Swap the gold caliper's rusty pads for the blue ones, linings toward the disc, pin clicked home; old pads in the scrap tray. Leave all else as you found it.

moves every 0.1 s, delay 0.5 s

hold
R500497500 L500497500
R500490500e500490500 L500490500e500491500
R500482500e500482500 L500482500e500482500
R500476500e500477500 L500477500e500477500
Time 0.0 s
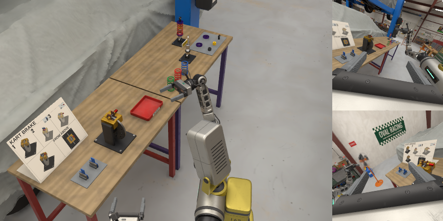C543 R494799602414507449451517585110e560860603 L457818456508507599599491492110e485877384

R500475500e501475501 L500475500e498476500
R500477500e501477501 L500476500e499477500
R500481500e500481499 L500481500e501480500
R500488500e498488498 L500488500e504486500
hold
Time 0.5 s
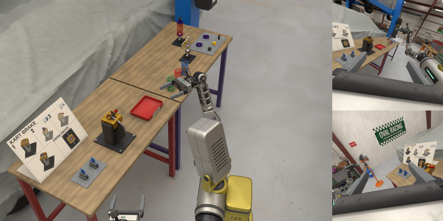C543 R494792602414507449451517585110e560853603 L457811456509507599599491492110e484870385

hold
hold
hold
hold
B500500498
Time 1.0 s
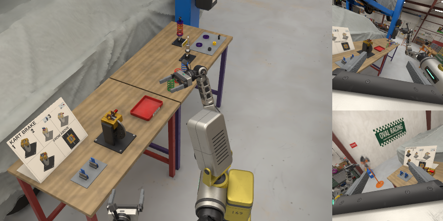C543 R494783602414507449451517585110e560844603 L457803456508507599599491492110e485862385

B500500493
L500500500 B500500484
B500500475
R501500501 L500500501 B500500466
B500500458
B500500450
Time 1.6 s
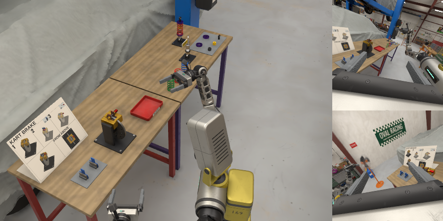C543 R495784602414507450451517586110e561844603 L457803456509507599599491492110e484861385

B500500444
R501500500 B500500437
L500500501 B500500431
B500500426
B500500423
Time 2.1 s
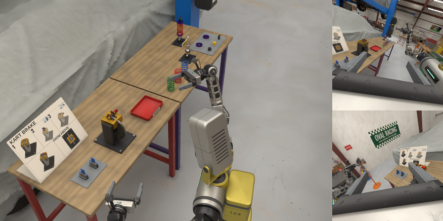C543 R511784609408507460462517591110e578844602 L456803469521507598598491480110e473862396

B500500420
B500500418
R501500500 B500500417
B500500417
B500500418
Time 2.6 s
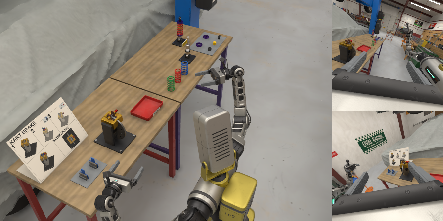C543 R546784617401507484486517597110e610844593 L458803495544507589589491456110e455861422

B500500420
B500500423
B500500427
B500500431
R499500500 B500500437
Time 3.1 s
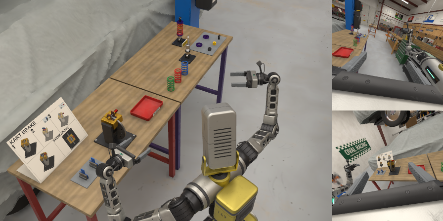C543 R590784615401507515516517597110e644844572 L469803525569507572572491431110e444861456

B500500444
B500500451
R499500501 L499500499 B500500459
B500500467
B500500475
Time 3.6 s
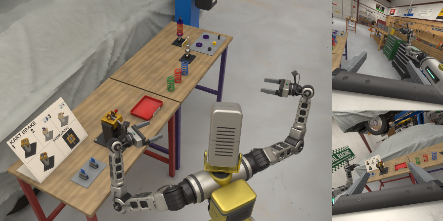C543 R628784601409507541542517589110e667844546 L486803548586507550550491414110e444861487

B500500484
R499500501 L499500500 B500500493
B506500492
B518500480
R500500501 B532499463
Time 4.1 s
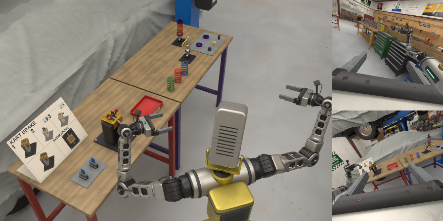C543 R647784589417507555556517581110e676844530 L499803559593507536536491407110e447862504

L501501503 B544498449
R501501501 B553497439
R501501500 L501500501 B560496432
B563496428
B562496429
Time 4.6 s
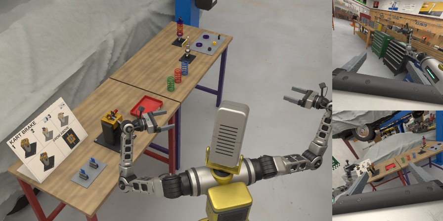C543 R652783588420507560560517578110e678844528 L502803566595507530531491405110e447861518

L501500500 B557496433
B550497441
B540498453
B528499468
R499499499 L498499498 B514500483
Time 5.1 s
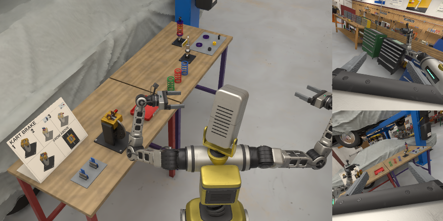C543 R673784593437507577577517561110e684844529 L523803608600507507507491401110e458861576

R499499500 B504500498
B501500510
B503500519
B507500528
R499500501 L499501501 B510500537
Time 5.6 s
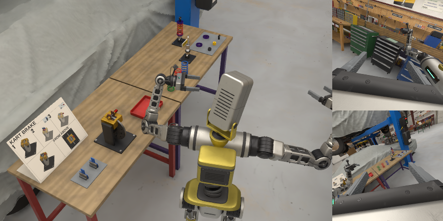C543 R689784593452507587587517547110e688844528 L544803635599507489489491401110e472861609

R499500501 B513501546
L499500500 B515501553
L499500500 B516501560
R500500501 B517501566
B518501572
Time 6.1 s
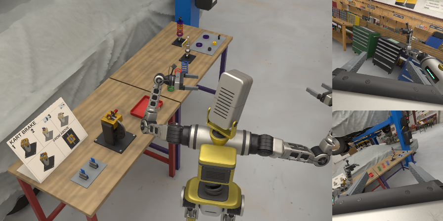C543 R685784603446507584584517552110e688844540 L538803635600507495496491400110e466862604

L499500500 B519501576
R499500500 B520501579
B521502581
B521502583
B521502583
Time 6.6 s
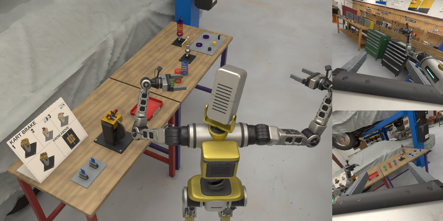C543 R667784637429507570570517569110e684844578 L516803636598507517517491402110e453862589

B521501581
B520501578
B519501575
B518501571
B517501566
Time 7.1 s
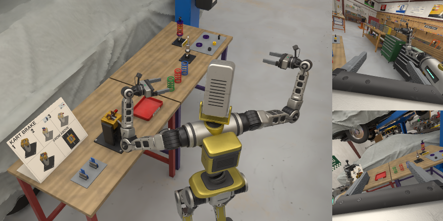C543 R631784676412507546547517587110e664844625 L488803629589507545546491412110e441862565

B515501559
R501500500 B513501552
B511501544
B509500536
R501500500 L501500501 B507500527
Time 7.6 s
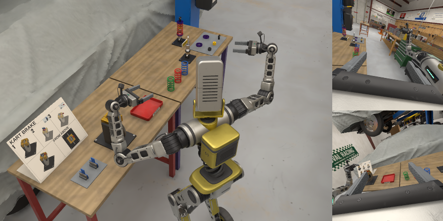C543 R589784700402507520521517596110e636844660 L464803616573507568569491428110e437861542

B505500517
R502500500 L501500501 B502500508
hold
hold
hold
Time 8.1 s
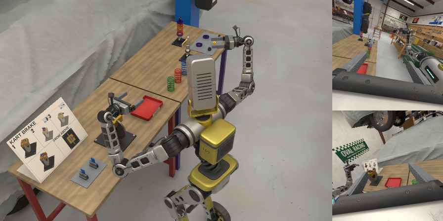C543 R561784709400507503504517598110e616844676 L452803605560507580580491441110e437862529

hold
hold
R499500500
R497499501
R495498502499501501500
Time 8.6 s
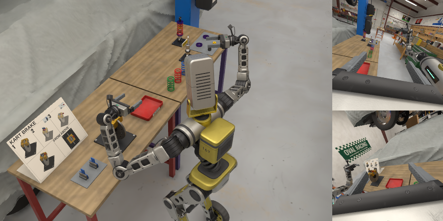C543 R558784710400507501502517599110e614844677 L451803603558507581581491442110e438862528

R493497502
R491497503499501502500
R488496503498501502500
R486496504498501503500
R484495505498502503500e494501503
R482495506497502504500
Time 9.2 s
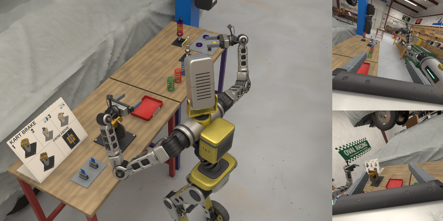C543 R556783710400506501502518598110e614844677 L451803603558507581581491442110e438862528

R479494505497502504500
R478494505497502504500
R476494505497503505500
R474494505497503506500e494501503
R473494505497502506500e492500504
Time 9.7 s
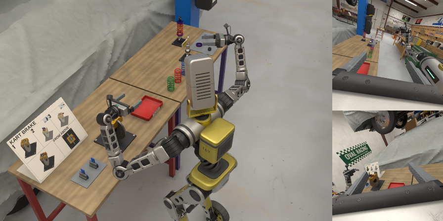C543 R549781713400501504504521598110e612844678 L451803603558507581581491442110e438862528

R472494504496502506500
R471495503496502507500
R470495502496502507500
R469495501497502508500e495498503
R470495500497503509500e495498503
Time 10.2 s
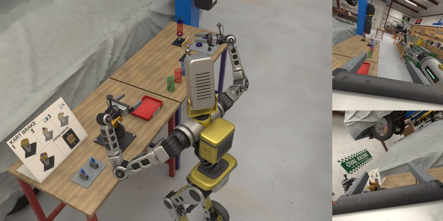C543 R536778716401493508506527596110e610843679 L451803603558507581581491442110e438862528

R471494500496503510500e494499503
R474491501496503512500e491498504
R480486503496503515500e490499504
R488478507496504519500e489501504
R499469512496506523500
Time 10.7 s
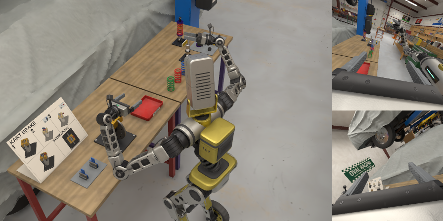C543 R521775718402482512505533594110e608842681 L451803603558507581581491442110e438862528

R511462516497507527500
R524456518498508531500
R537453519498508534500
R549453519499508537500e477504504
R559458518500508539500e475503504
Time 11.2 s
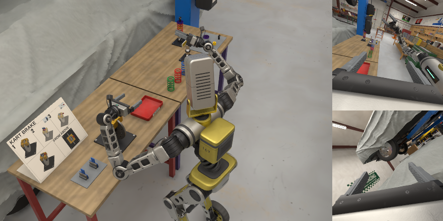C543 R509767720413455520500541591110e602841684 L451803603558507581581491442110e438862528

R567466515501508541500e473504503
R572476512502509542500e470503503
R573487507503509542500
R570499502504508542500
R565510497506508542500
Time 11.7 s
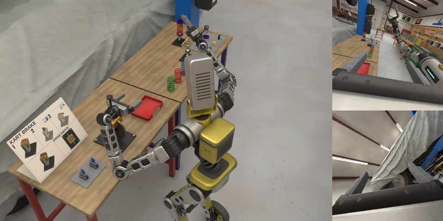C543 R528743729458415530488538592110e590844686 L451803603558507581581491442110e438861528

R557521492508507541500
R548530489509507540500e462493497
R535538488510505540500e459491495
R519545488511501540500e456487493
R499548492513496541500e449481488
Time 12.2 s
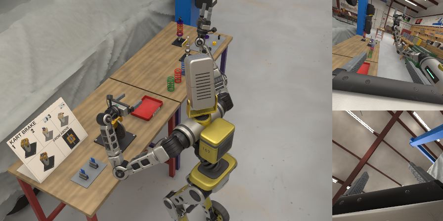C543 R565735731533408523480517596110e574844688 L451803603558507581581491442110e438862528

R477545499515489540500e445474483
R456536504516483537500e446470477
R441524505517478533500e449465474
R430513502517475531500e452465468
R422504494517474529500
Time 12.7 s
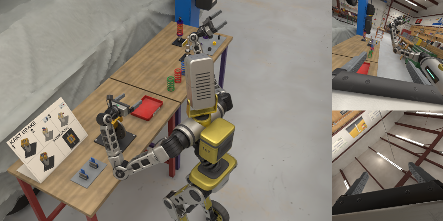C543 R583754725587452505486484598110e552838685 L451803603558507581581491442110e438861528

R417498485516475528500
R416494475513477528500
R415494467509477527500
R411502463504475526500
R403523468492471524500
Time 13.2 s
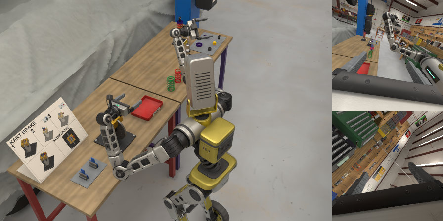C543 R559768727596502529477447581110e530825675 L451803603558507581581491442110e438861528

R405549480480469517500
R417567492473470510500
R431576497470472505500
R440577493470473504500e498504497
R445574486471474505500e498506499
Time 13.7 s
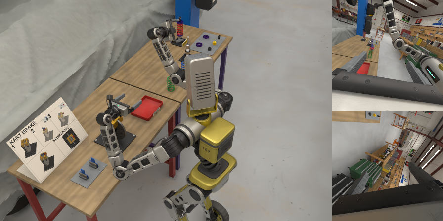C543 R507768713559536572482419556110e511804647 L451803603558507581581491442110e438861527

R448569477472476506500e500507502
R453563470473478507500e499508504
R457557463473479508500e499509503
R460549457473481509500e500507503
R464540453475483509500
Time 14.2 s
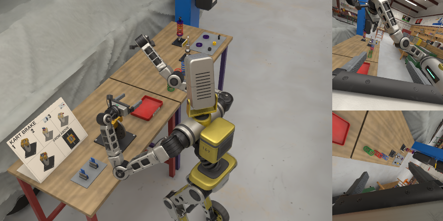C543 R470800708518574565462444574110e509803642 L451803603558507581581491442110e438861528

R468531451476485509500
R472525450477486510500
R476517452478488510500
R478512452479489509500
R482506455480490508500
